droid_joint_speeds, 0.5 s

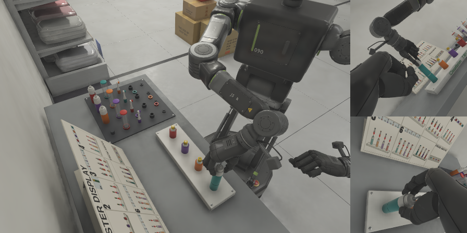R joints 86 -10 -90 60 51 -106 118, 539 65 135, 0 0 -100, 63 -78 0, 23, tips 15 27 125, 24 64 126, 6 65 125, -10 43 56, -22 42 51. L joints 13 82 -50 111 29 38 19, 388 250 117, 55 -57 -61, -25 58 -77, 0, tips 35 -65 102, 21 -42 64, 6 -40 64, -10 -38 59, -22 -37 55. Torso joints 277. Base. Camera 916 160 741, -57 -40 -72, -59 80 2

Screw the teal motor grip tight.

[0.00, 0.00, 0.00, 0.00, 0.00, 0.00, 0.00, 0.65, -0.005, -0.036, 0.006, 0.003, 0.030, 0.004, 0.000, 0.022, 0.004, 0.000, 0.000, 0.000, 0.000, 0.000, 0.000, 0.00, 0.00, 0.00, 0.00, 0.00, 0.00, 0.00, 1.00, 0.000, 0.000, 0.000, 0.000, 0.000, 0.000, 0.000, 0.000, 0.000, 0.000, 0.000, 0.000, 0.000, 0.000, 0.000, 0.000, 0.000, 0.000, 0.000]
